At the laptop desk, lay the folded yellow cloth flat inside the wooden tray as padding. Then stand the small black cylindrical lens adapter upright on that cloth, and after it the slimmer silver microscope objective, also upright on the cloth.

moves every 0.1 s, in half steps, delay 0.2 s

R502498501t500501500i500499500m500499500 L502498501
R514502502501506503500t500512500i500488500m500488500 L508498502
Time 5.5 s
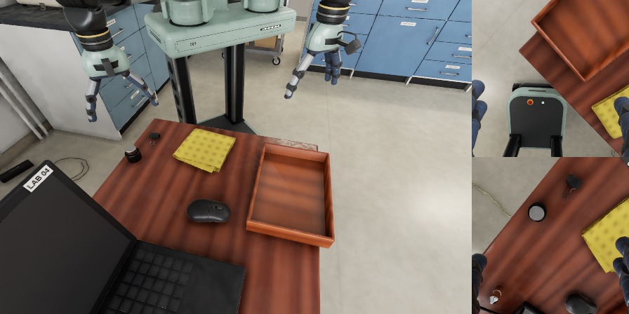C547 R431584370500600500585500552126t500425646i512574647m488574647e437525395 L550574383500600500415500448126t500575645i512426647m488426647e547517407

R536510503501514507500 L518498504500496500500
R571522504503528512500t500511499i500489499m500489499 L539498507500492500500
R603534506504540520500t500507499i500490499m500490499 L561500511500488500500
R629542507504550524500t500506500i500489500m500489500 L585500517500486500500
R642546508504556528500t500506500i500488500m500488500 L602500523500482500500
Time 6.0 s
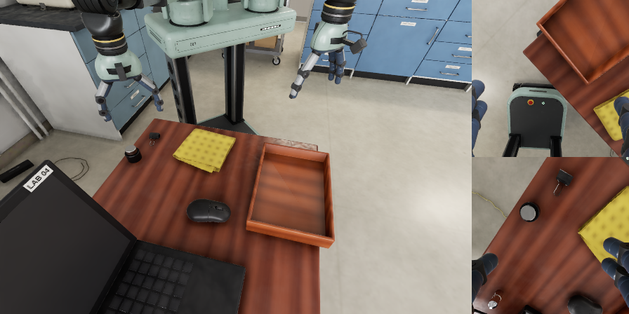C547 R441587371494600502592505539103t500439645i512559647m488559647e448528394 L555574384500600500417500445126t500575645i512426647m488426647e551517408

R644546507502558529500t500506500i500488500m500488500 L616498529500478500500
R645548510499558530500t500507500i500488500m500488500 L625498535500476500500
R645548510497558531500t500508500i500488500m500488500 L627498541500476500500
R646548508494556532500t500509500i500488500m500488500 L621498543500476500500
R637554508492552532500t500509500i500488500m500488500 L608498543500478500500
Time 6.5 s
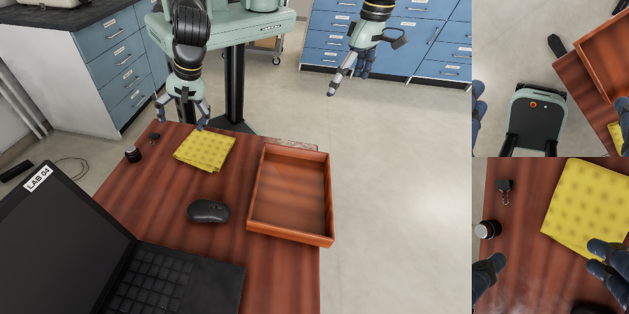C547 R469597373475596510597525502079t500447646i512543647m488543647e476537392 L578574389500600500426500433126t500575645i512426647m488426647e568517412

R625562507492546532500t500509500i500494500m500494500 L593498541501482498500
R591566507494534523500t500509500i500495500m500495500 L573498534501486498500
R551564504t500511500i500496500m500496500 L550498525501490498500
R518548504498508504500t500512500 L528498515
Rt500504499i500496499m500496499 L512498508
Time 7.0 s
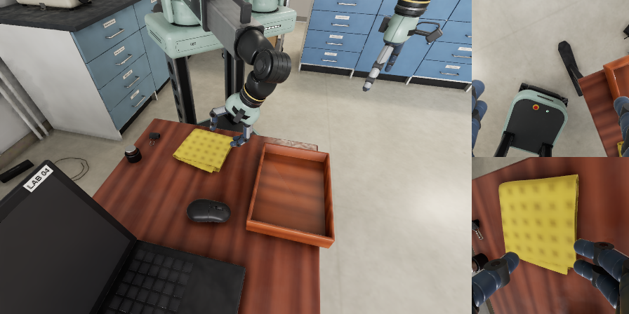C547 R496612374458589517583546468051t500462646i512530647m488530647e511554386 L600574398500600500437500423126t500575645i512426647m488426647e589517420

Rt500512497i500489497m500489497 L504498502500498500500
R500500500t500504499i500497499m500497499
Rt500511498i500494499m500494499
R500498500t500497502i500505502m500505502 L499498502
hold
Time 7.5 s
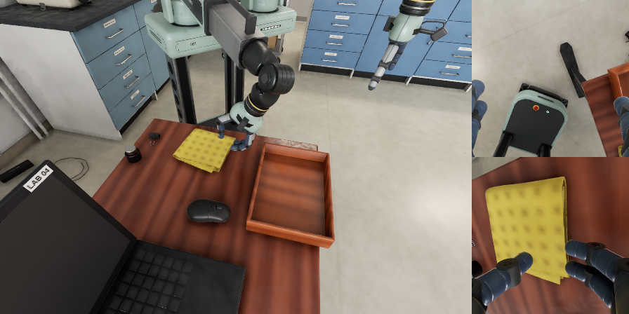C547 R497615375458589517583546467032t500474644i512523645m488523645e511557386 L602574399500600500438500422126t500575645i512426647m488426647e590517421

hold
R500496500
L499496502
R499496502i500501500m500501500
hold
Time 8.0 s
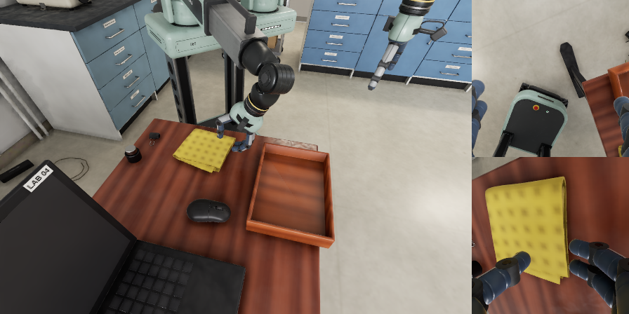C547 R497615374458589517583545467039t500471646i512527647m488527647e511556386 L601574399500600500438500422126t500575645i512426647m488426647e590517421

hold
R500498500
R500502500
R497514501
R495528502
R492542503
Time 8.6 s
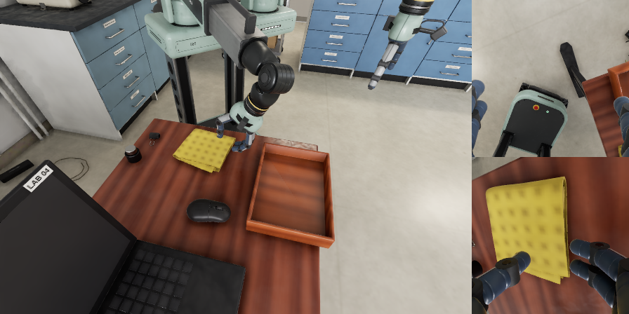C547 R497615375458589517583545467040t500471646i512528647m488528647e511556386 L601574399500600500438500422126t500575645i512426647m488426647e590516421

R492546503
R491544505
R494536504
R497522503
hold
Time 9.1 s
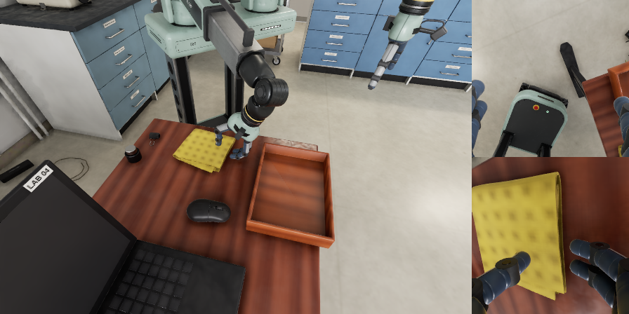C547 R495624375458589517583546467040t500471646i512528647m488528647e510563386 L601574399500600500438500422126t500575645i512426647m488426647e590516421

hold
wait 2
R500502500
R500506500
R499508502
R499498502
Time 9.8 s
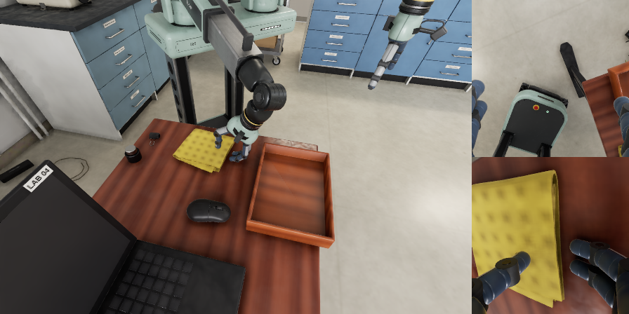C547 R495627375458589517583545467040t500471646i512527647m488527647e510566387 L601574399500600500438500422126t500575645i512426647m488426647e590516421

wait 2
Ri500502500m500502500
R500498500
Ri500501500m500501500
R497498501
R489498504500498500500
R481494507
R479486508
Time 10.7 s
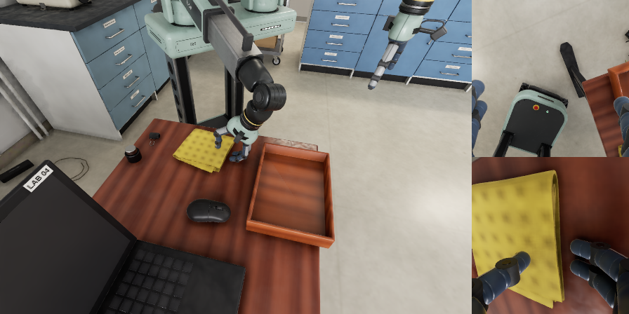C547 R495627375458589517583545467040t500471646i512528646m488528646e510566387 L601574399500600500438500422126t500575645i512426647m488426647e590516421

R484478506
R487470505
R487466505
R481462507
R478462510
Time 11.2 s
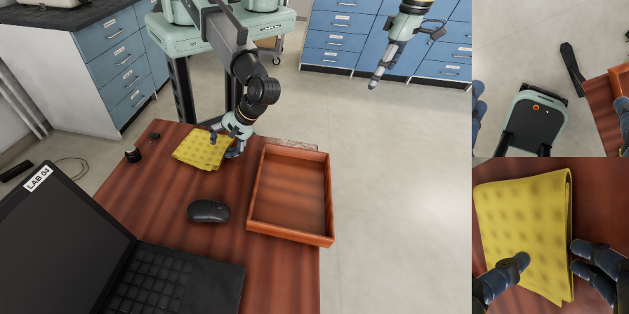C547 R491622377458589517583545468041t500471646i512528647m488528647e506562389 L601574399500600500438500422126t500575645i512426647m488426647e590516421

R473464512
R470470513
R467474514
R466480513
R462486516497500497500
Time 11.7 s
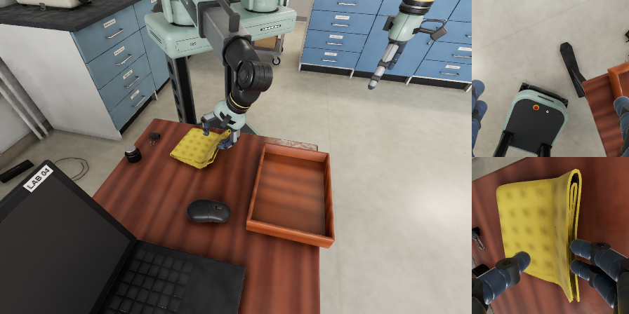C547 R485615379458589517583545468041t500471646i512528647m488528647e501556392 L601574399500600500438500422126t500575645i512426647m488426647e590516421

R462494516495500491500t500506500
R464504516493500481500
R467512514488500473500
R475524511485500465500t500506500
R483532508485500460500t500506500
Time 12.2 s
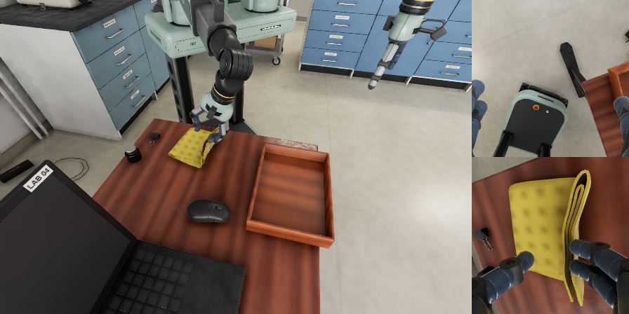C547 R477614382467594513587535466034t500476646i512527646m488527646e489553398 L601574399500600500438500422126t500575645i512426647m488426647e590516421

R494530504485500460500t500506499
R500528500486500463500t500506500
R503522497487500470500t500505500
R503514497490500480500t500505500
R503506499494500489500t500505500
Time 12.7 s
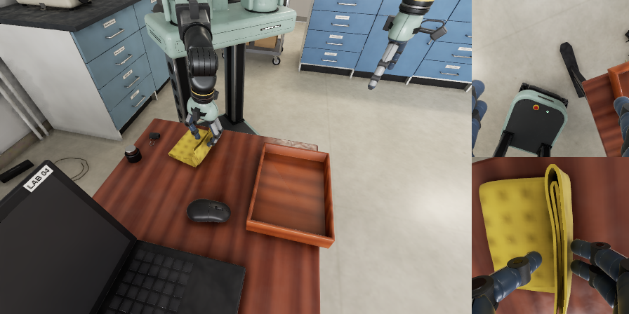C547 R476620383493600503593508464028t500484646i512528647m488528647e477554404 L601574399500600500438500422126t500575645i512426647m488426647e590516421

Rt500505500
Rt500505500
Rt500505500
Rt500501500i500499500m500499500
Rt500505497i500495499m500495499
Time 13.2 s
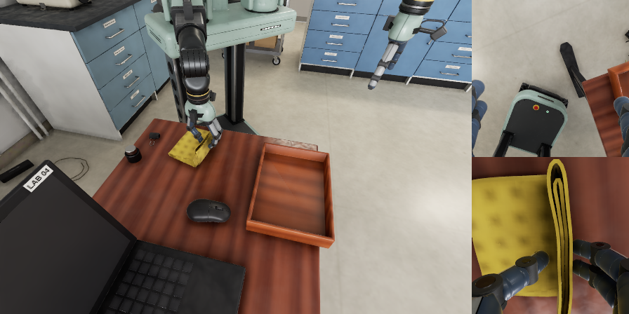C547 R477622382500600500593500464020t500492646i512528647m488528647e472556407 L601574399500600500438500422126t500575645i512426647m488426647e590516421

Rt500510495i500490498m500490498
R502500501t500515492i500487497m500487497
Rt500513493
R502500501t500513493i500488497m500488497
hold
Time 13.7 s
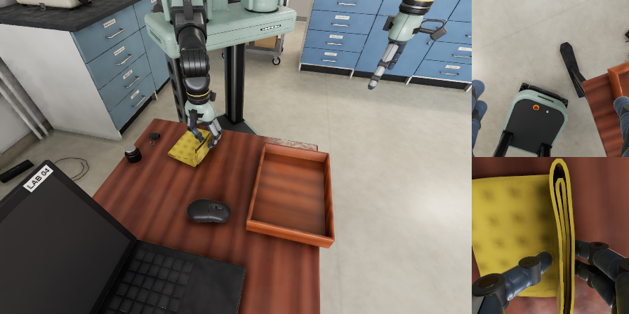C547 R477622382500600500593500464015t500494644i512526646m488526646e473556407 L601574399500600500438500422126t500575645i512426647m488426647e590516421

Ri500487497m500487497
Rt500512494
hold
R497484503
R491458505
R483424508
R476394509
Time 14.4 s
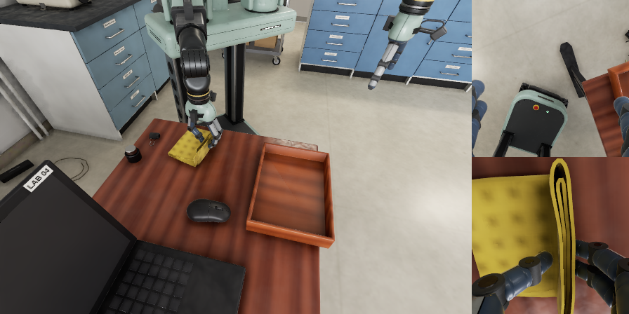C547 R477621383500600500593500464015t500494644i512526646m488526646e472554407 L601574399500600500438500422126t500575645i512426647m488426647e590516421

R475372511
R479360508
R497360497501492503500
R524366476502476505500
R556390451504458511500
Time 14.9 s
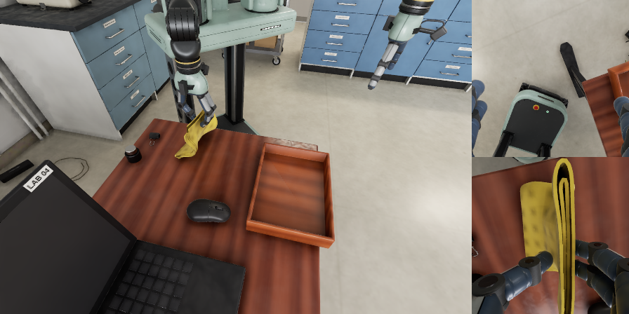C547 R472596384500600499593500464015t500494644i512526646m488526646e469533409 L601574399500600500438500422126t500575645i512426647m488426647e590516421

R582424428503440517500
R598452415502430519500
R605466410500424520500
R605474410498424519500
R605480410495424520500
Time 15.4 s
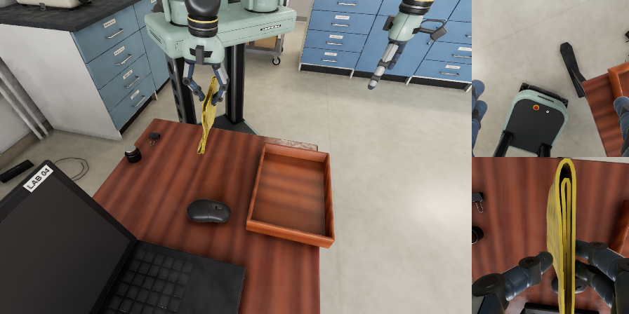C547 R484577373491600500600509496015t500494644i512526646m488526646e483521397 L601574399500600500438500422126t500575645i512426647m488426647e590516421

R605488412492424518500
R604496414490424517500
R602504413489424515500
R602510413487422514500
R602516413483422512500
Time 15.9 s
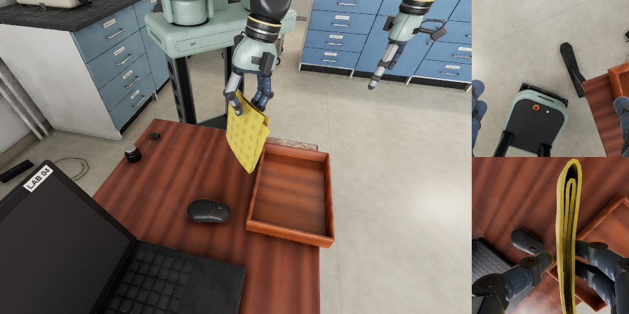C547 R507574353480597488583524551015t500494644i512526646m488526646e509518383 L601574399500600500438500422126t500575645i512426647m488426647e590516421

R601520414482424510500t500511495i500487496m500487496
R594532420483428508500
R585548431484436506500
R562566460488454503500
R538584500491474500500
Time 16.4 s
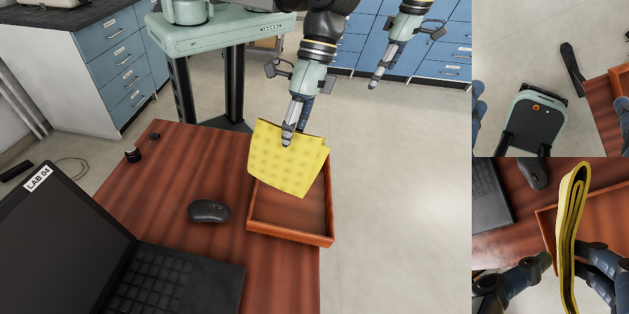C547 R531579331485592465535538586015t500494645i512526646m488526646e529526373 L601574399500600500438500422126t500575645i512426647m488426647e590516421

R521588536
R514584560
R512578569
R514576570
R514578566
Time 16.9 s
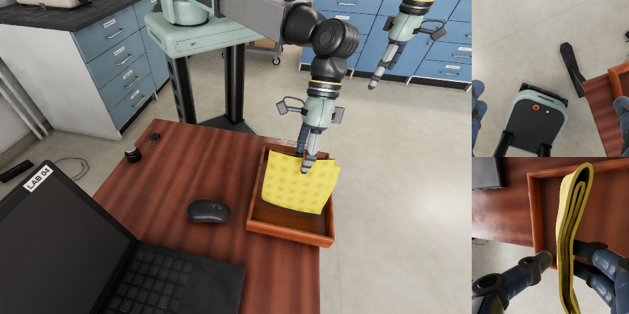C547 R539595333490590459520543588015t500493645i512525646m488525646e531539379 L601574399500600500438500422126t500575645i512426647m488426647e590516421

R513576559
R512572550
R510562540
R507544528
R502522514
